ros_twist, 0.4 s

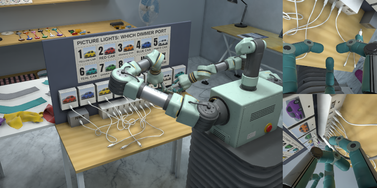R 558 11 155, 57 60 -56, -81 29 -52, 19, tips 0 28 102, 8 2 147, -15 6 150. L 503 146 215, 33 -24 -91, 74 -54 41, 28, tips 0 22 132, 19 -11 133, -19 -11 133. Base. Camera -650 927 924, 76 -46 -47, -51 -86 0

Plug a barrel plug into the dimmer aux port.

right_twist: {linear: {x: 0.033, y: 0.019, z: -0.051}, angular: {x: -0.36, y: -0.11, z: -0.26}}
right_gripper: {position: 0.005}
right_thumb: {thumb_x: 0.000, thumb_y: 0.000, thumb_z: 0.000}
right_index: {index_x: 0.000, index_y: 0.000, index_z: 0.000}
right_middle: {middle_x: 0.000, middle_y: 0.000, middle_z: 0.000}
left_twist: {linear: {x: -0.066, y: 0.092, z: 0.010}, angular: {x: 0.14, y: 0.32, z: 0.60}}
left_gripper: {position: 0.028}
left_thumb: {thumb_x: 0.000, thumb_y: 0.000, thumb_z: 0.000}
left_index: {index_x: 0.000, index_y: 0.000, index_z: 0.000}
left_middle: {middle_x: 0.000, middle_y: 0.000, middle_z: 0.000}
cmd_vel: {linear: {x: 0.000, y: 0.000}, angular: {z: 0.000}}
